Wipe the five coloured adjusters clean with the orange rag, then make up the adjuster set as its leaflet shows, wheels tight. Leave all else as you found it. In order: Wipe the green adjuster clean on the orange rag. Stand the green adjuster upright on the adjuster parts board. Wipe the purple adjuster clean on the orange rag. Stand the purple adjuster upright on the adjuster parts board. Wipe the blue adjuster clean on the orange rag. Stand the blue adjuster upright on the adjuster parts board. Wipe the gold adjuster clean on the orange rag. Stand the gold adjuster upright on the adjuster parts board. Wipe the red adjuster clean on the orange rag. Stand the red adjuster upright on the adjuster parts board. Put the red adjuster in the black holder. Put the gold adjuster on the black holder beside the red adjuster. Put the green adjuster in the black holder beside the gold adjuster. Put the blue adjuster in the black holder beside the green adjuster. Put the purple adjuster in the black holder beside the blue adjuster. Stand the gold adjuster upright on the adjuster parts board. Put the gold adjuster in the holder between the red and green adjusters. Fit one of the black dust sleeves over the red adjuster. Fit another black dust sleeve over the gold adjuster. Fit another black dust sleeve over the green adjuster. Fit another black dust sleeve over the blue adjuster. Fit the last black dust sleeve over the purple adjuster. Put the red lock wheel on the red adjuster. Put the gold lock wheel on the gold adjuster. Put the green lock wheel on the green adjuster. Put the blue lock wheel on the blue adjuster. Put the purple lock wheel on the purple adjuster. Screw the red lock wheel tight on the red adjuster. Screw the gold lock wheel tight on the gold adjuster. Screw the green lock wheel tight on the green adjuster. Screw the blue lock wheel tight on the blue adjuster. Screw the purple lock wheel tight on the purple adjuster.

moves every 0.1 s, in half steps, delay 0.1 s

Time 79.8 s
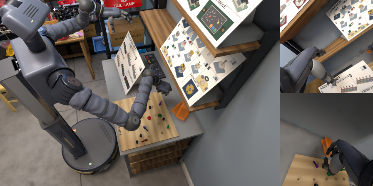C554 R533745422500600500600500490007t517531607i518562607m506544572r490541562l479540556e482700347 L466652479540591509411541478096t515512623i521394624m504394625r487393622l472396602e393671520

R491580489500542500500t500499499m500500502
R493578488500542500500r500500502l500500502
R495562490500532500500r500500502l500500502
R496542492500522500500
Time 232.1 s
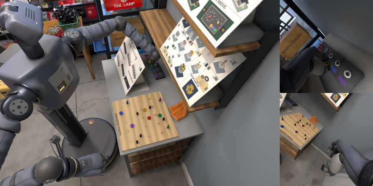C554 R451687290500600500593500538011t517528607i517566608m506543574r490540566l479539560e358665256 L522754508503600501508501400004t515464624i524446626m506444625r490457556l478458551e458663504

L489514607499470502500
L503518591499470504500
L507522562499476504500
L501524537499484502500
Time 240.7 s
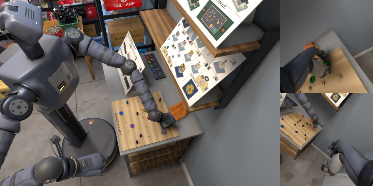C554 R451687290500600500593500538011t517528607i517566608m506543574r490540566l479539560e358664256 L540768370500600500406500467025t515473624i524433625m507433626r490459566l478461560e477682423

hold
hold
Lt500495500i500505500m500506500
hold
Lt500495500i500505500m500506500
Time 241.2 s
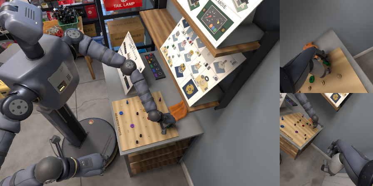C554 R451687290500600500593500538011t517528607i517566608m506543574r490540566l479539560e358664256 L540768370500600500406500467018t515470624i524437625m507437626r490459566l478461560e477682423

Lt500496500i500505500m500506499
Lt500496500i500505500m500506500
Lt500496500i500505500m500506500
Lt500496500i500505500m500505500
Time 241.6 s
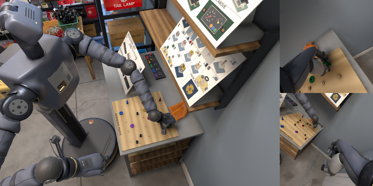C554 R451687290500600500593500538011t517528607i517566608m506543574r490540566l479539560e358664256 L540768370500600500406500467008t515466625i524442626m507444626r490459566l478461560e477682423

Lt500498499i500501499m500501499
Lt500493498i499503499m499502498r500500498l501499499
Lt501489496i499504498m499504497r500500497l501500497
Lt501488496i499506498
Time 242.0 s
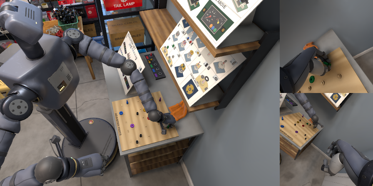C554 R451687290500600500593500538011t517528607i517566608m506543574r490540566l479539560e358664256 L540768370500600500406500467006t515465624i524442626m506445625r490459565l479461559e477682423

Li499507497m500505498r500500497l501500497
Lr500500497
Lr500500497l501499498
Lr500500497l500500498
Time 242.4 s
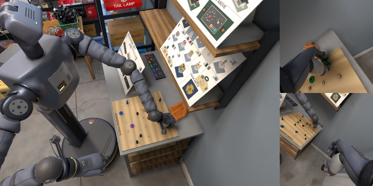C554 R451687290500600500593500538011t517528607i517566608m506543574r490540566l479539560e358664256 L540768370500600500406500467004t516463624i525443625m506446625r490460561l479461555e477682423

L500498500
L500494500r500499497l500500498
L500482504
L499468508500498500500
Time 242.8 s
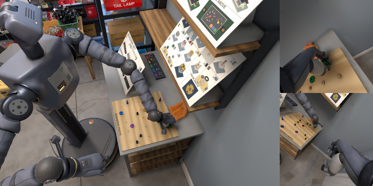C554 R451687290500600500593500538011t517528607i517566608m506543574r490540566l479539560e358664256 L540766371500600500406500467004t516463624i525443625m506446625r490459558l479460553e478681424

L499452521500492500500i498507498r499499498l500499499e522464532
L497442537500484500500e525458543
L497444561500472500500e521462553
L494460581499462502500r500499499l500499499e515472559
